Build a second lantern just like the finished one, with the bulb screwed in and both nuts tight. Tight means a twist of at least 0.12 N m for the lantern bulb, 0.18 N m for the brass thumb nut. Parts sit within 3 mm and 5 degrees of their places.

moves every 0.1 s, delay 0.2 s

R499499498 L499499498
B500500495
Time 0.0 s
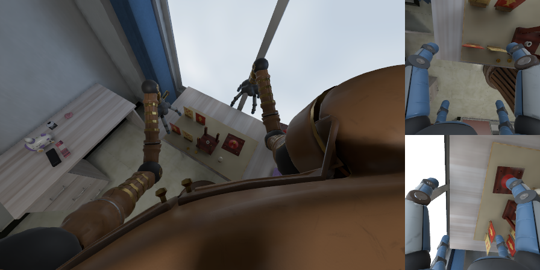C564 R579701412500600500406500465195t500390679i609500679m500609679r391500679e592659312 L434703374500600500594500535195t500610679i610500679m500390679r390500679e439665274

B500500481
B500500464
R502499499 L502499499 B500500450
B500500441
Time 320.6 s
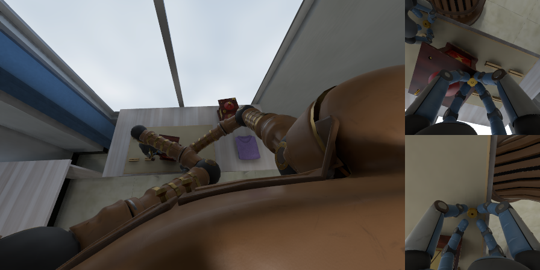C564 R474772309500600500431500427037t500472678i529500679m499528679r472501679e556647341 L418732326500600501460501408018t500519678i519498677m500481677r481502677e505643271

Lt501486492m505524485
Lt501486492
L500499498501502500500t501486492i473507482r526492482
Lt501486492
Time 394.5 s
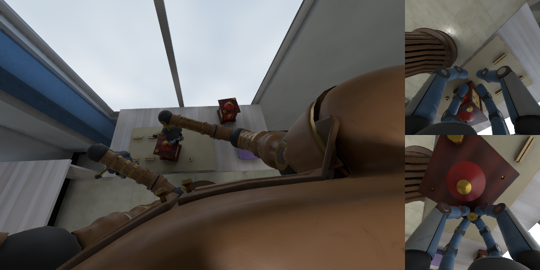C564 R450732350500600500532499595025t500477677i522500677m499522677r478500677e550664319 L386718294500600500400500494036t500527678i528500679m500472679r473500679e476670247

Ri516500501m500516501r485500501
Ri510500501r491500501
hold
hold
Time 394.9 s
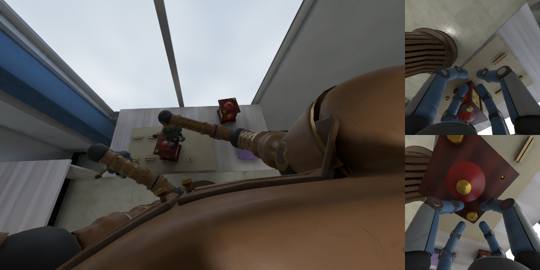C564 R450732350500600500532499595063t500457679i540500678m500540678r459500678e549664319 L386718294500600500400500494036t500527678i528500679m500472679r473500679e476670247

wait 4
R500498499
R500497498
R500497498
R501495499
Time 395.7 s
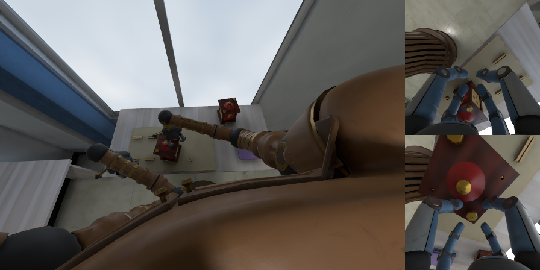C564 R450732350500600500532499595070t500456679i544500679m500545678r456500679e549664319 L386718294500600500400500494036t500527678i528500679m500472679r473500679e476670247

R501490500
R501485501
R501482500
R502480499e502496507
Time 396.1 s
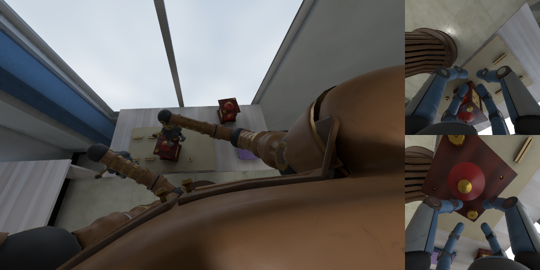C564 R450729350500600501532499595070t500456679i544500679m500545678r456500679e550664319 L386718294500600500400500494036t500527678i528500679m500472679r473500679e476670247

R505479498e504496507
R512481497e508499501
R519485495e514503494
R525490494e518506490
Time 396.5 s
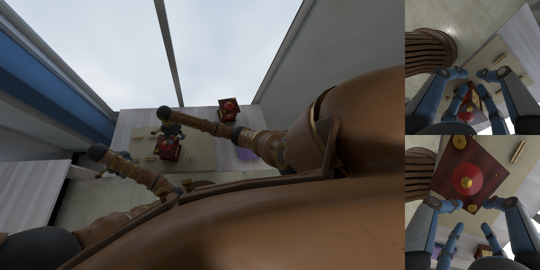C564 R452720350500600501532499595070t500456679i545500679m500545678r456500679e552663320 L386718294501600500400501494036t500527678i528500679m500472679r473500679e476670246

R528493494e520507488
R530494494e521506486
R532494493e522506484
R532494493e522505484
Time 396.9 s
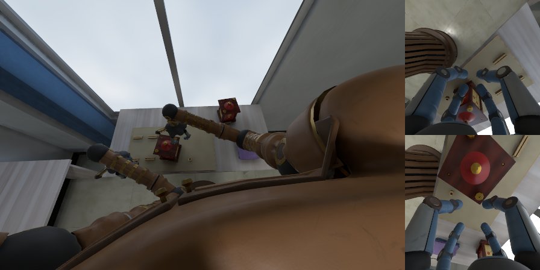C564 R461716348499600501532499595070t500456679i545500679m500545678r456500679e559666316 L386718294501600500400501494036t500527678i528500679m500472679r473500679e476670247

R532494494e522503487
R531494494e526497496
R530495493e534489510
R529496494e537482518
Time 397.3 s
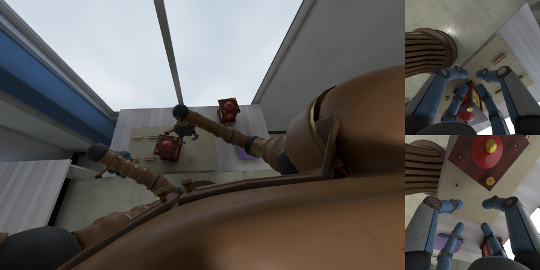C564 R476713345499600501532499595070t500456679i545500679m500545678r456500679e573668308 L386718295501600500400501494036t500527678i528500679m500472679r473500679e475670247

R528497494e535481518
R525497495e531481516
R522497495e526484512
R518496495e521488506
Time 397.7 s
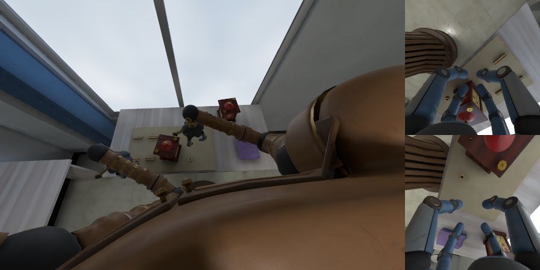C564 R489712343500600502532499595070t500456679i545500679m500545678r456500679e588660314 L386718295500600500400500494036t500527678i528500679m500472679r473500679e475670247

R515497495e517490505
R510497495e512492505
hold
hold
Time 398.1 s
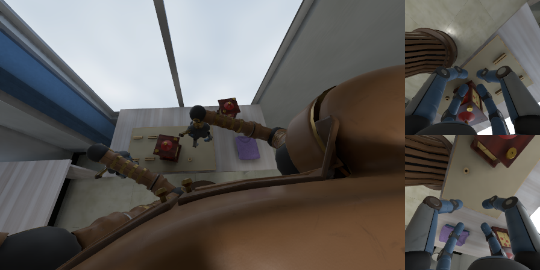C564 R495710341500600501532499595070t500456679i545500679m500545678r456500679e595656316 L386718295500600500400500494036t500527678i528500679m500472679r473500679e475670247

hold
hold
hold
hold
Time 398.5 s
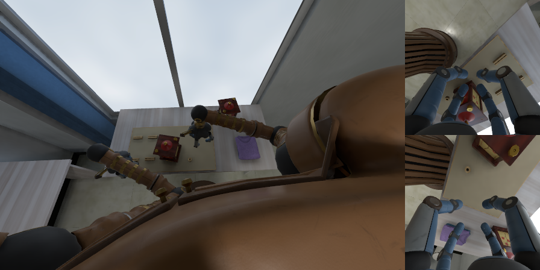C564 R497710341500600501532499595070t500456679i545500679m500545678r456500679e596655317 L386718295500600500400500494036t500527678i528500679m500472679r473500679e475670247

hold
R499500499
hold
hold
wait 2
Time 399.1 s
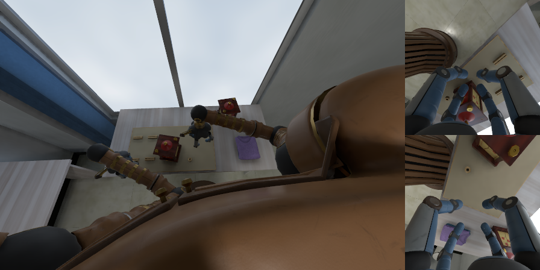C564 R496710341500600500532499595070t500456679i545500679m500545678r456500679e596655317 L386718295500600500400500494036t500527678i528500679m500472679r473500679e475670247

hold
hold
hold
hold
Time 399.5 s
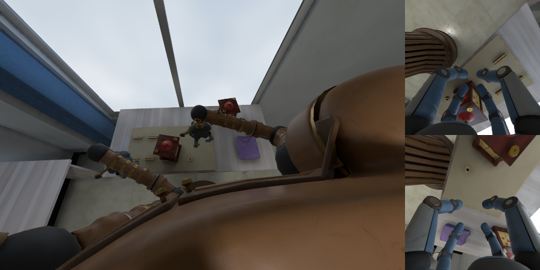C564 R496710341500600500532499595070t500456679i545500679m500545678r456500679e596655317 L386718295500600500400500494036t500527678i528500679m500472679r473500679e475670247

hold
hold
hold
hold
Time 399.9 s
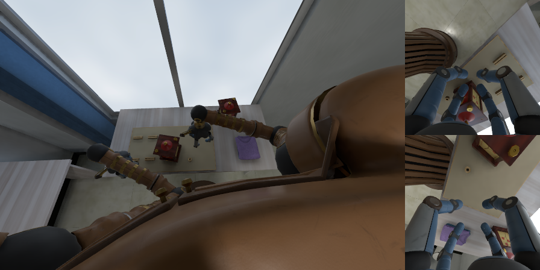C564 R496710341500600500532499595070t500456679i545500679m500545678r456500679e596655317 L386718295500600500400500494036t500527678i528500679m500472679r473500679e475670247

done
